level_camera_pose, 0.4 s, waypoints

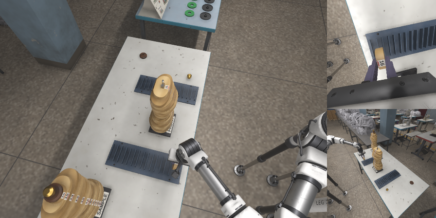R 69 919 222, -14 99 2, -97 -14 21, 20. Base. Camera 1057, 1 88 48, 100 -1 0
R517730305486599502403486521020 B500500500

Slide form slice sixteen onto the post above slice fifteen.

R510698309442581503419442509000
